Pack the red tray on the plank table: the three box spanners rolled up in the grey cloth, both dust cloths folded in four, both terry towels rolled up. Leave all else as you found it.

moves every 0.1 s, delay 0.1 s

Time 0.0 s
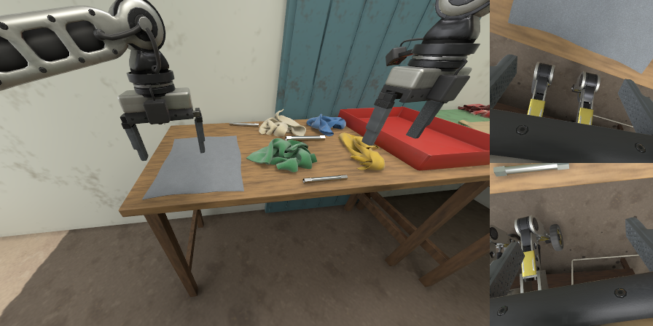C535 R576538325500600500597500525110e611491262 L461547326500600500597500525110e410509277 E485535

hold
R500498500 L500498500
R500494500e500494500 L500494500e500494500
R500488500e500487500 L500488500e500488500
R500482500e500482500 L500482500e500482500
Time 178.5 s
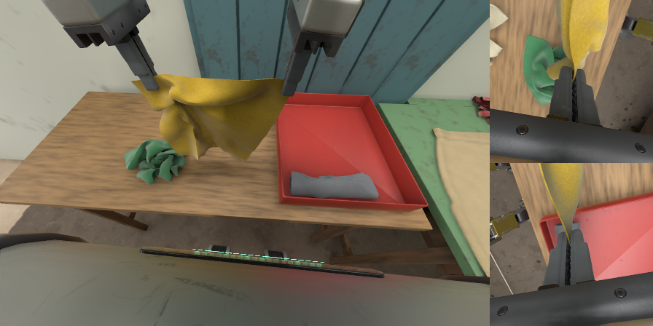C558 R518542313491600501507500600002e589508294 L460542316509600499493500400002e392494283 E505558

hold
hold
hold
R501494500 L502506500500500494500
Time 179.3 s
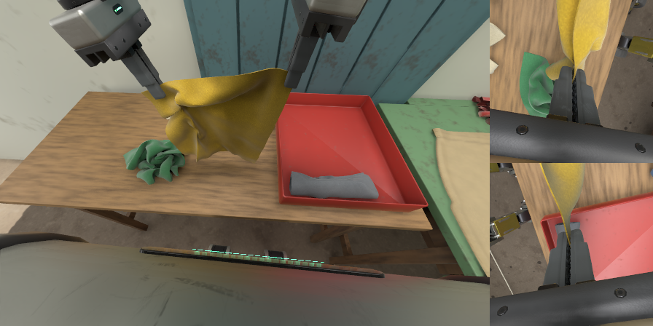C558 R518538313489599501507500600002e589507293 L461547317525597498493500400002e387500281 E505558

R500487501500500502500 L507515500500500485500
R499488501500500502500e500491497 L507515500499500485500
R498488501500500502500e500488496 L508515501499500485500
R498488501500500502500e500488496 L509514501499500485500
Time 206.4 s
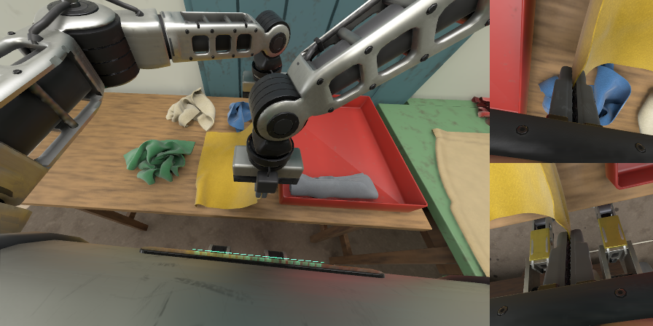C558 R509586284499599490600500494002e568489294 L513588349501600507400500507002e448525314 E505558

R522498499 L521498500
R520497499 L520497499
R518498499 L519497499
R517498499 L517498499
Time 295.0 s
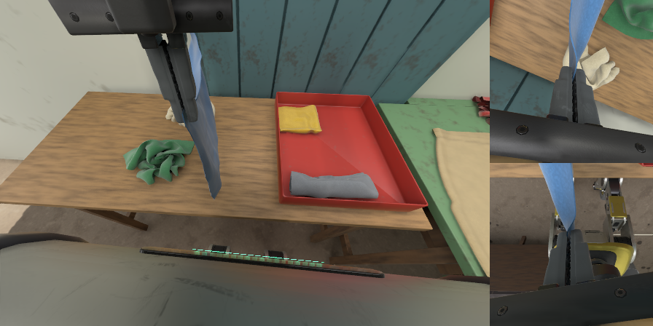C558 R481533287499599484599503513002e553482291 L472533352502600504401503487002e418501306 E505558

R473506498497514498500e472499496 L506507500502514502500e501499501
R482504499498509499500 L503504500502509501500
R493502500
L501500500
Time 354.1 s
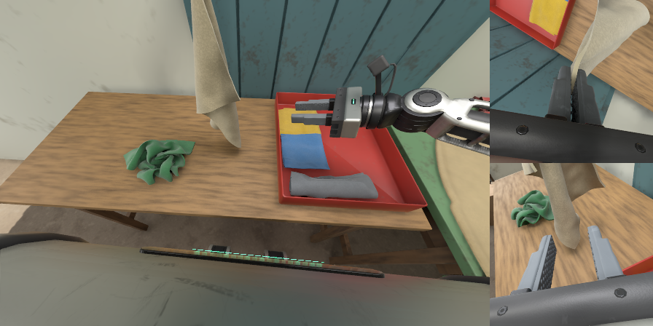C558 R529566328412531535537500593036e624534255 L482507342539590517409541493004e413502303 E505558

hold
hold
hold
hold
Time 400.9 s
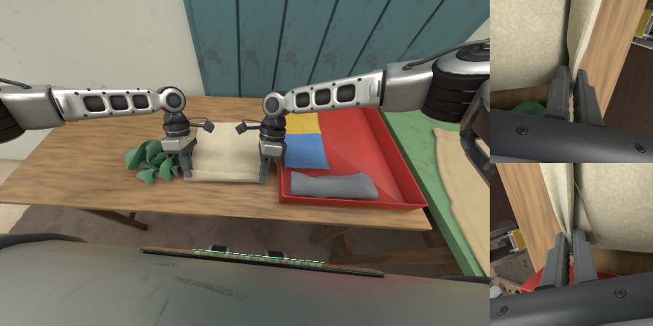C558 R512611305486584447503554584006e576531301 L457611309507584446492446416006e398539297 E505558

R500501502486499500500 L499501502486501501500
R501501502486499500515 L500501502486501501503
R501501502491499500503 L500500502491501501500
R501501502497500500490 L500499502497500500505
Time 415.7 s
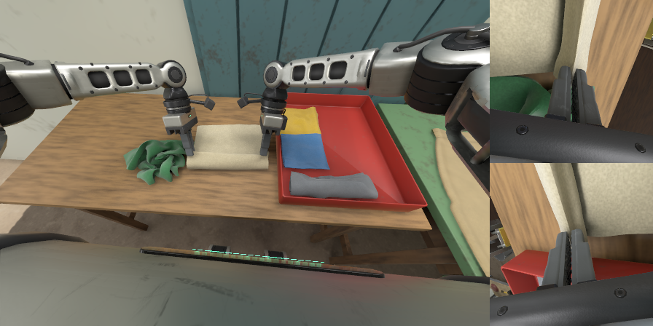C558 R514604324487586451503550587004e567530303 L458604324507586449492450414004e406535303 E505558

R501513506488500500500 L500512504488501501500
R501511503489500500500 L500511503489500501500
L500507501493500501500
R500502500
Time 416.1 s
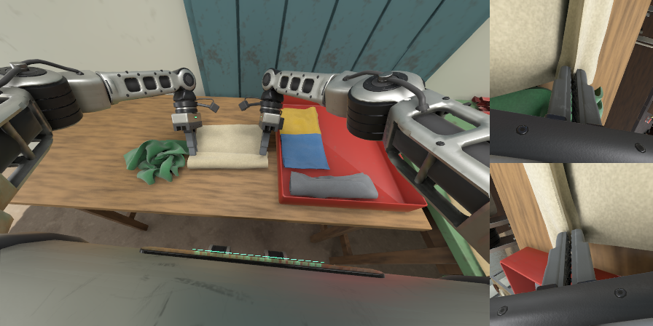C558 R514609327486575435501566575004e550543302 L458609327506575434492434425004e417542307 E505558

L500500500
Le501496501
hold
R501500500499500500500
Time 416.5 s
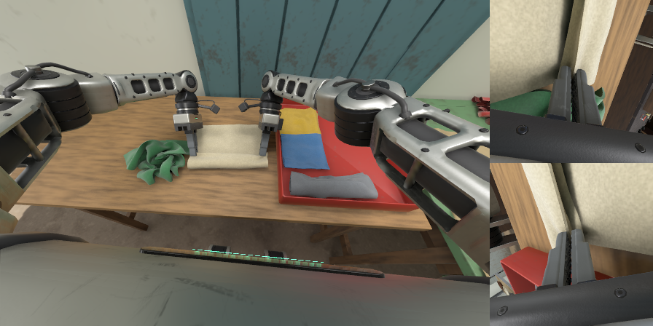C558 R514610327486574434501567575004e548544301 L458610327506574432492433426004e419542308 E505558

hold
hold
R500501504504500499500 L500500503503500500500
R499501506508501499514 L501500507507501500514
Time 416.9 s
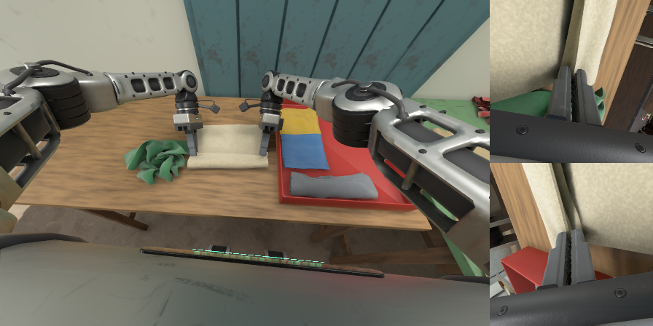C558 R514610327486573434501567574004e547544301 L458610327506574433492433426004e419542308 E505558

R500499505507501500506 L500499506506501500506
R500499503503500500503 L500499503503500500508
R500498503501500500500 L500499502
R500498503501500500500 L500498503502500500509
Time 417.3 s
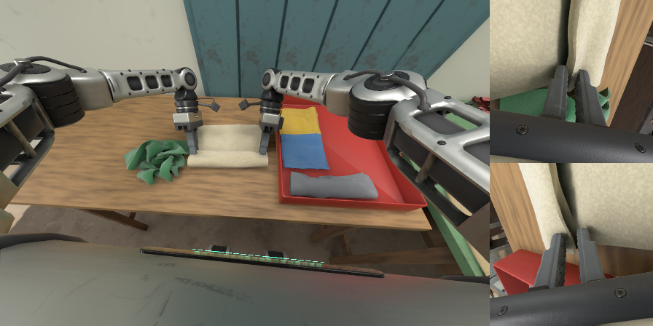C558 R514610329486579440502561579018e552541302 L458610329505578438491439421010e417540308 E505558

R501495507504500500500 L501496507504500500500
R500492510506500500504e506487502 L501493510506499499503
R500488512510501499500e514479504 L501488512510499499500
R501486511513501499500e521472504 L500485511513500499500
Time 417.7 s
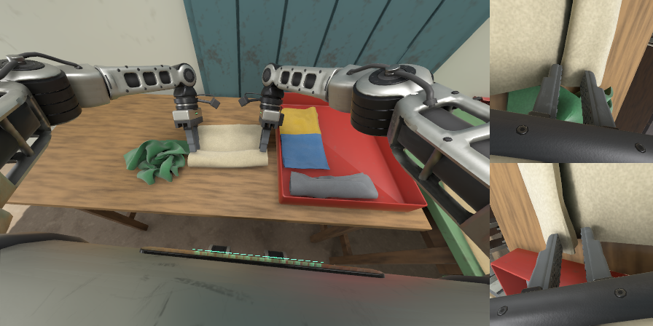C558 R514608332487582444502557582022e554538303 L458608332506582443492443418022e416538308 E505558

R501486506514501499500e527471501 L500486506514500500500
R500488500514501499504 L500489500514499500504
R499489497514501499500 L500490497514499499500
R500489496514501499500 L500489495514499499500
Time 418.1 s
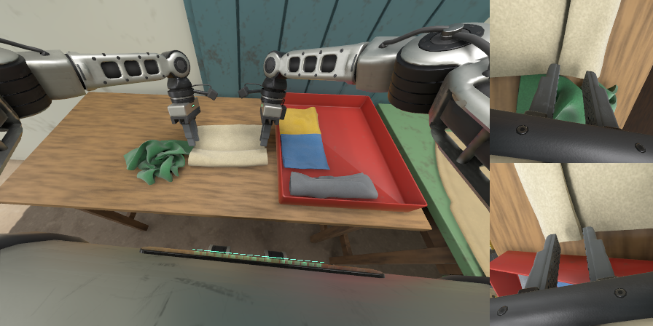C558 R514603335488590459504542591026e564527304 L458603335506590457492458410026e408532305 E505558

R500492493514500499500 L500491493514499499500
R499494490515500499504 L499494490515499499504
R499495488515501500500e515474493 L499496488515499499500
R499495487515501500500e510473493 L499496488515499499500
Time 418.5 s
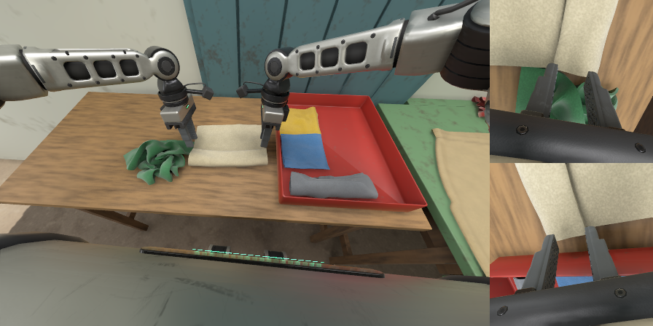C558 R514599332489598482505518598030e573517301 L458599332508598481493481402030e398528298 E505558

R500499487515501499500e504476494 L499498488515500499500
R499501487515501499500 L499501488515500499500
R499502487514500499500e500485496 L499503487514499499500e485498484
R499502487514500499503e501493498 L499503487514499499503e486499486
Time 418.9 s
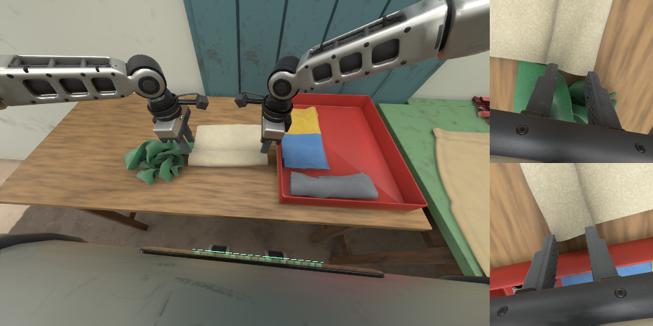C558 R514598326490599505507496600030e576506299 L458598326510599503493504400030e390527291 E505558

R500505488513501499500e502503500 L500504488514499499500
R499506490513501500500e503508501 L500507489512499499500
R499507491512501500500e499508502 L499508491511500499500
R499506492511501499500 L499506492511500499500
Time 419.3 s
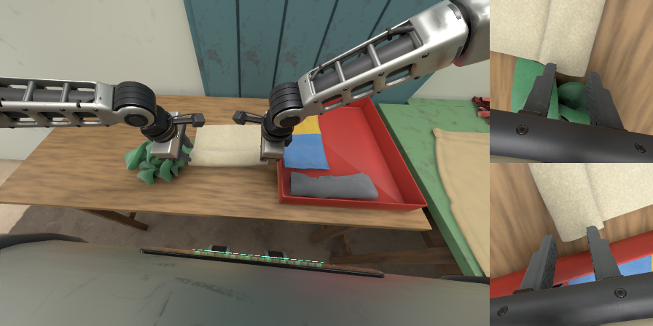C558 R514600321491597525507476597033e577505298 L458600321511597523495524403033e385528286 E505558

R499504495507500499500 L500503494
L500501498502500500504
hold
L500501500500500500497
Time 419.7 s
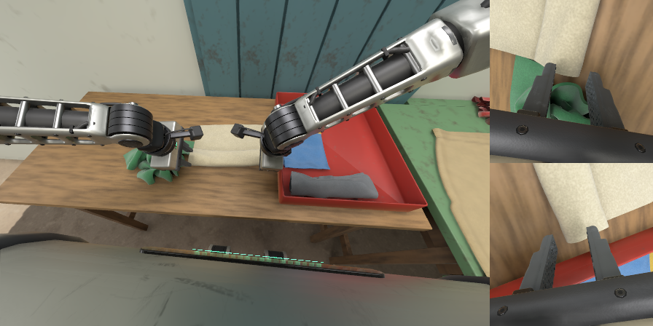C558 R513602319492593535508466594033e575507299 L457601319512594533496534406034e384530283 E505558

hold
L500500500
L500500500500500500507
hold
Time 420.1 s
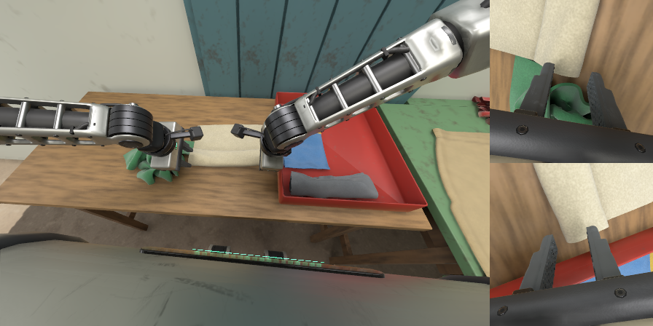C558 R513602319492593535508466594033e575507299 L457602319512594533496534406037e384530283 E505558

L500500500
R500500502500500500505 L500499502
R501497510497500500500 L500496511497499500500
R501494520495500500500 L501494521495499501503
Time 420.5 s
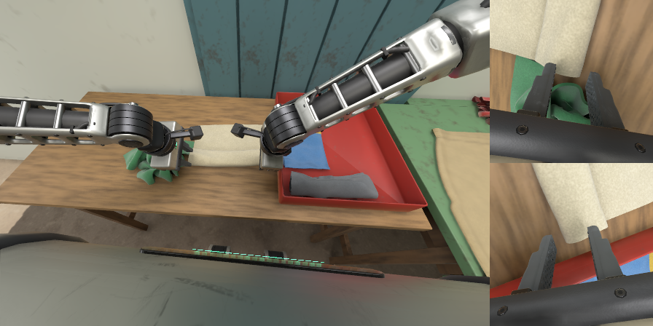C558 R513602320493594534507466594038e575507299 L457601319512594533496533406034e384530283 E505558

R500494526494499501500 L501495526494499501500
R500497527493499501500 L500497527493499500500
R500499527493499500500 L500499526493499500500
R500501527494499500500 L501501527494498500503e514494516
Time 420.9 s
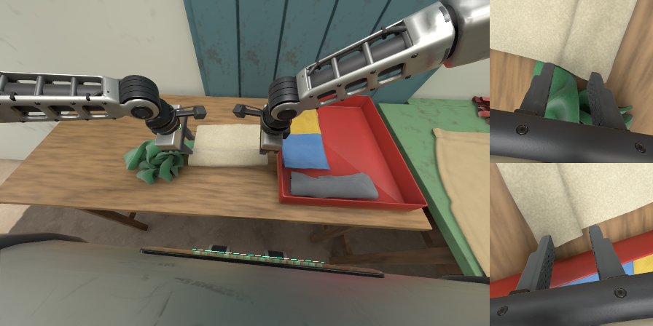C558 R514600329492596526507474596038e576506299 L457600329511596525497525403037e387528288 E505558

R500503527494499500504 L500502527494498501500e515497516
R501504527494499500503 L500503527494499501500e515500515
R500505527494499500500 L500506525493499500500e515502514
R500506527494499500500 L500507526493499500500
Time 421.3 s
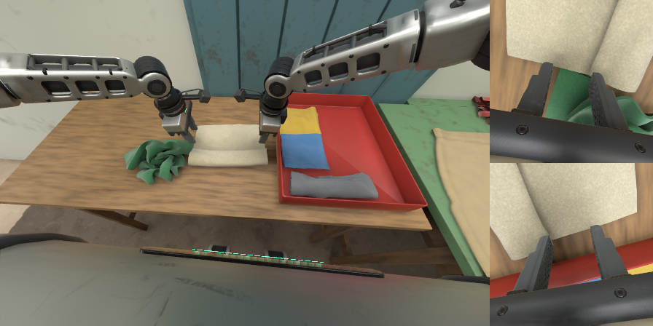C558 R514601342491598516506485599041e574512301 L458601342510598515499515401040e394527294 E505558

R500508526494499500500 L500508526494499500500
R500510525494499499500 L500510525494498501504
R500513523494499500500 L500513523494498501500
R500516522494499500505 L500516521494499501500
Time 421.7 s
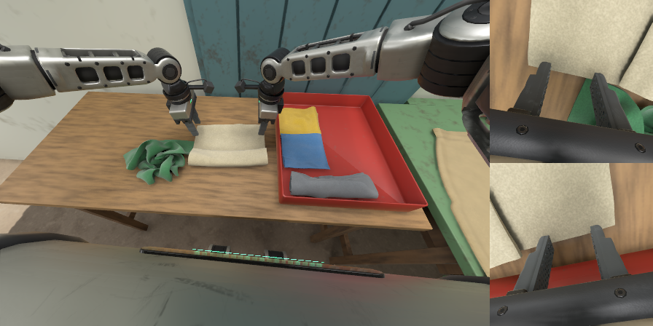C558 R514604353491599506504494600041e568521303 L458604353509599505501504400044e402529301 E505558

R501521517496500500500e475522502 L500520516496499500500
R499523512 L500523511
R500515507500500500500 L499515506
hold
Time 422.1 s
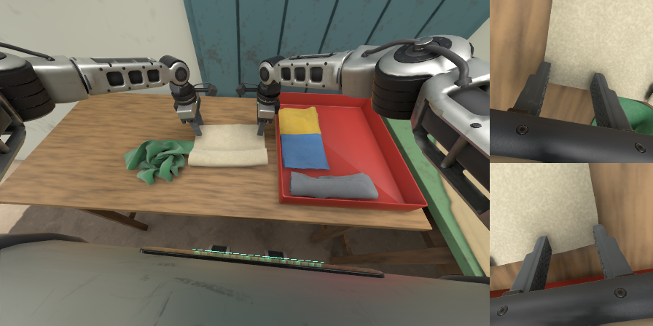C558 R514612359491600500504500600046e558531304 L458612358509600499502499400044e410535305 E505558

L500500500
R500500500501500500503
R500500500500500500503
R501500500500500500494
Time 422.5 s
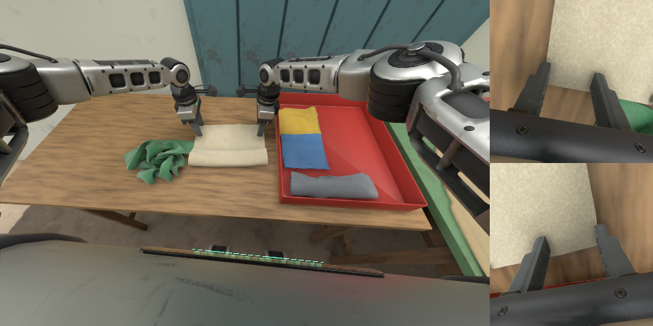C558 R514614359491600501503500600049e557533304 L458613359509600500502500400044e410535305 E505558

R500500500
hold
hold
R500501500 L500501500
R500502500 L500502500
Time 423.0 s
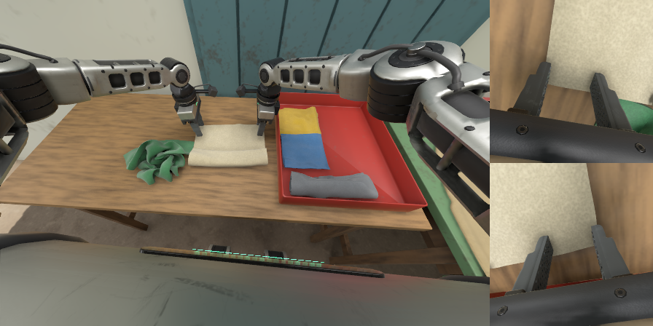C558 R514614359491600501503500600043e557533304 L458613359509600500502500400044e410535305 E505558

R500504500 L500504500
R500505500 L500504500
R500505500 L500504500
R500506500 L500505500
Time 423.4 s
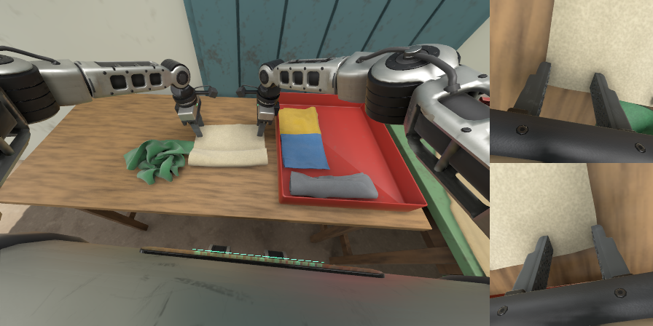C558 R514615360491600501503500600043e557534304 L458614359509600500502500400044e411536306 E505558

hold
hold
R500505500
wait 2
R500505500500500500490 L500504500499500500490
R500505500500500500490 L500504500499500500490
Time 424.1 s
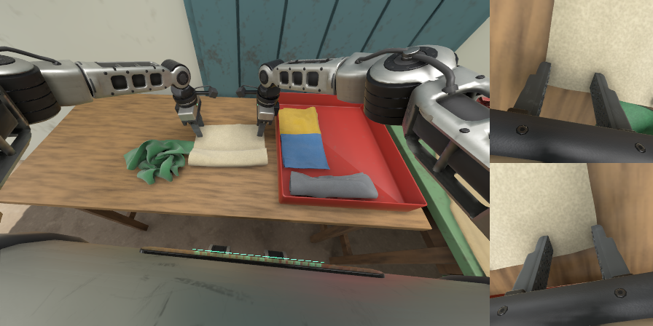C558 R514615360491600501503500600043e556534304 L458615359509600500502500400044e411536306 E505558

hold
R500505500500500500503
R500505500500500500493 L500504500500500500492
R500505500500500500490
